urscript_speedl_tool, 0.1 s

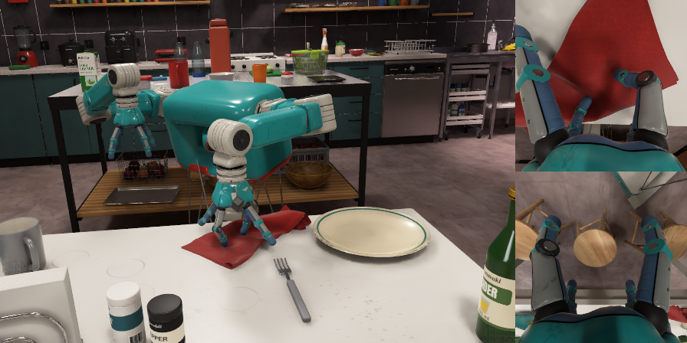R -375 324 1243, 0 100 0, 78 0 -62, 126, tips 0 -73 123, 72 0 123, 0 72 123, -72 0 123. L -62 414 842, -1 100 0, -58 0 -82, 49, tips 0 32 123, 96 0 108, 0 -30 123, -92 0 112. Camera 426, -1 31 95, 100 3 0

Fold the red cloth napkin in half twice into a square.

speedl(in_tool([0.000, 0.000, 0.000, 0.00, 0.00, 0.00]), a=5) # right
rq_move(0) # right
set_thumb([0.000, 0.000, 0.000]) # right
set_index([0.000, 0.000, 0.000]) # right
set_middle([0.000, 0.000, 0.000]) # right
set_ring([0.000, 0.000, 0.000]) # right
speedl(in_tool([-0.055, -0.019, 0.001, 0.02, 0.03, -0.68]), a=5) # left
rq_move(152) # left
set_thumb([0.000, 0.000, 0.000]) # left
set_index([0.000, 0.000, 0.000]) # left
set_middle([0.000, 0.000, 0.000]) # left
set_ring([0.000, 0.000, 0.000]) # left
